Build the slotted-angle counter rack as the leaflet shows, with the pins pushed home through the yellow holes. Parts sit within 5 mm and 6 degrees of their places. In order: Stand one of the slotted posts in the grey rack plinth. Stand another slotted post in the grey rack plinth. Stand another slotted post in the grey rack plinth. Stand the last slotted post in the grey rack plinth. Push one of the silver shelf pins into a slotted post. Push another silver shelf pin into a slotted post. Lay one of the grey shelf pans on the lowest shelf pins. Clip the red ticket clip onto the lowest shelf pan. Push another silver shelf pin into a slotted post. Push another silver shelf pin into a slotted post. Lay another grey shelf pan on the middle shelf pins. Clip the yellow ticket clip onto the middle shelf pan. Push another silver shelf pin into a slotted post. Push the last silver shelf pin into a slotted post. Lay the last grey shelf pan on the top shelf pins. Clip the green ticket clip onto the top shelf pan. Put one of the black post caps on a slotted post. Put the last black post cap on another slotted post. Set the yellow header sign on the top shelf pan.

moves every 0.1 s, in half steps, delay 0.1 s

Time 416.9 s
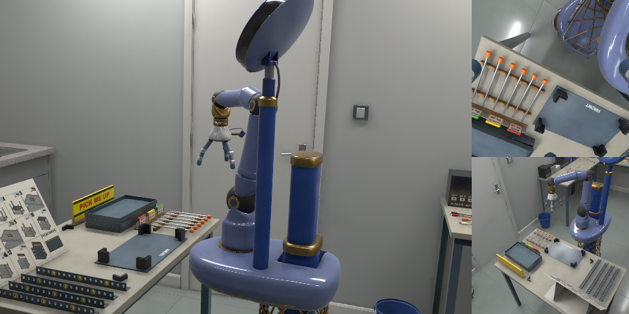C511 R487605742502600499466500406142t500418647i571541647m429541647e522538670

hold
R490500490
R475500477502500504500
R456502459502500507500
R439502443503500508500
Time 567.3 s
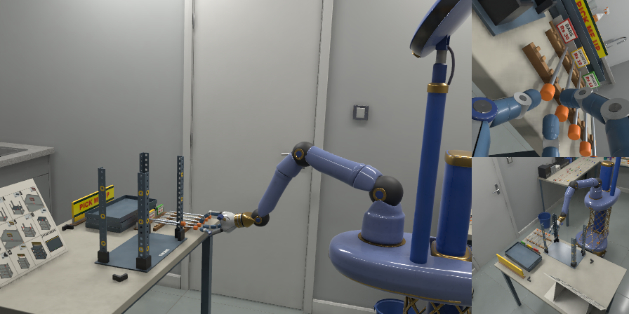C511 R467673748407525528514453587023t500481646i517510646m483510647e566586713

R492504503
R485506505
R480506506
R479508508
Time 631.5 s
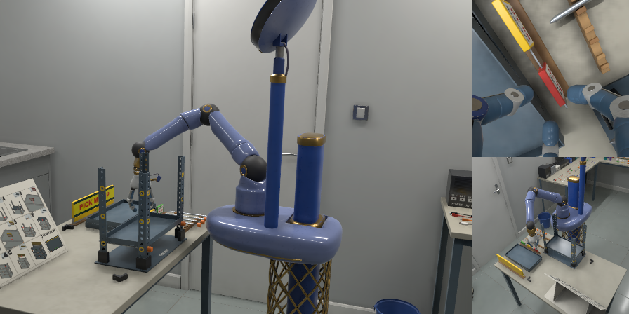C511 R403663764503600500520499402040t500472647i524514646m476514646e471560782

R500534500501500501500
R500532500
R501528499
R500518500
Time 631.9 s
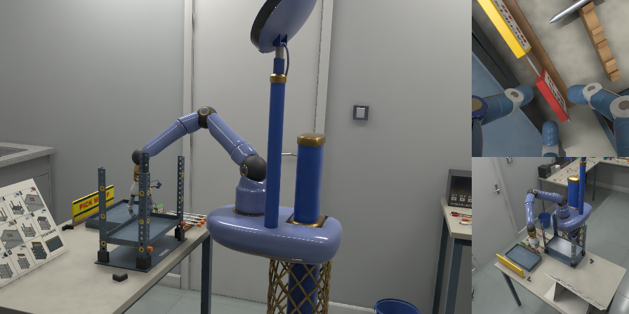C511 R403670764503600500520500402040t500472647i524514646m476514646e468563782

R500508500
R500502500
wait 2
Rt500505500i496498500m504498500
hold
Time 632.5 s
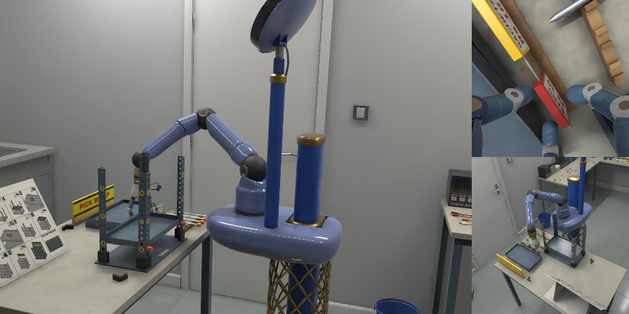C511 R403672764503600501520500402040t500472647i524514646m476514646e467564783

Rt500505500i496498500m504498500
Rt500505500i496498500m504497500
Rt500505500i496498500m504497500
Rt500505500i496498500m504497500
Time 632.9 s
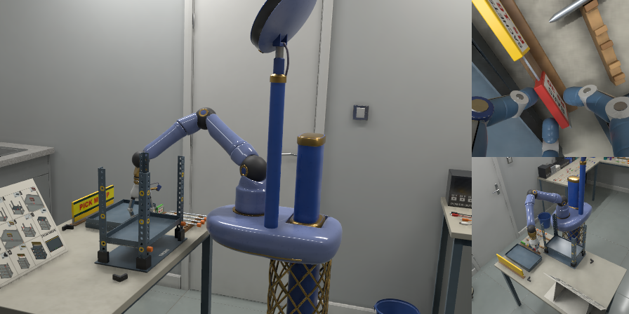C511 R403672764503600501520500402028t500479647i520511647m480511647e467564783

Rt500505500i496498500m504498500
Rt500505500i496498500m504498500
Rt500505500i496497500m504498500
Rt500505500i496497500m504498500
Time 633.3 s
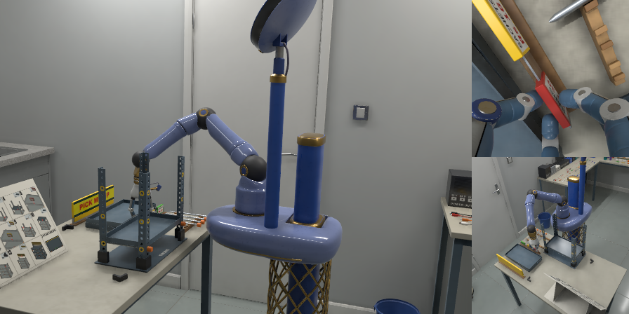C511 R403672764503600501520500402018t500485647i515509647m485509647e467564783

R500500500t500506500i496497500m504498500
Rt500506500i499500500m505497500
Rt500507499i500500499m505497500
Rt500508498m505497499
